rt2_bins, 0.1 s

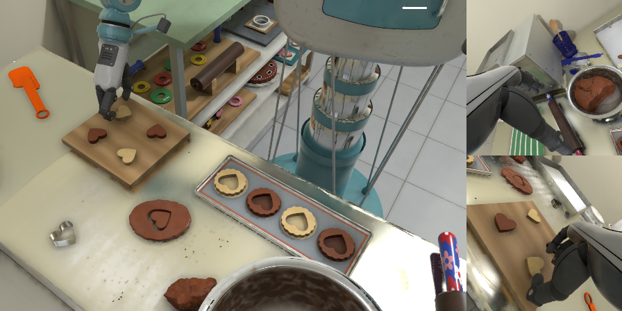R 253 -466 33, 2 0 -100, 100 -7 2, 27, tips 16 18 107, 16 76 108, 6 43 73. L 512 38 407, 0 0 -100, -100 0 0, 96, tips 15 12 123, 21 -106 124, 4 -106 125. Base. Camera 848 -120 640, -65 -12 -75, -21 98 3

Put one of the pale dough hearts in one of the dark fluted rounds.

0 128 128 128 128 128 128 178 128 128 128 128 128 128 128 128 128 128 128 128 128 128 128 0 128 128 128 128 128 128 128 128 128 128 128 128
